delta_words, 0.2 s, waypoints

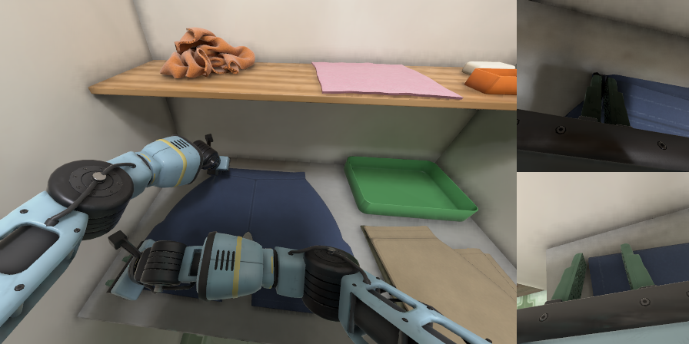R -343 492 176, -80 59 14, 17 0 98, 45. L -155 505 584, 8 79 61, 99 0 -13, 6. Base. Head -3 42. Camera 1323, 0 67 74, 100 0 0

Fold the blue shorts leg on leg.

R away 1 L right 4 down 5 near 1 tipaway 0 open 1 B500500500 E499500
